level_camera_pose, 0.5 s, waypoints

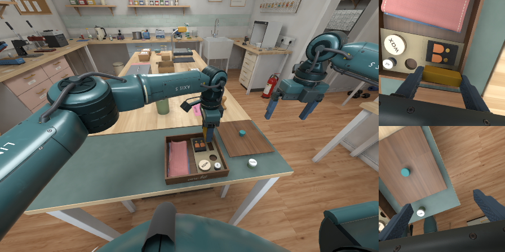R 334 273 369, 1 100 0, 100 -1 -3, 110. L 67 353 370, -1 100 -1, -10 1 100, 65. Base. Camera 437, 0 66 75, 100 0 0
R584568342501600500600499497110 L517588342499600499490501600065 B500500500

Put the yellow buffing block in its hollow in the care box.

R583568342500600500600500497110 L521595342500600500485500599055
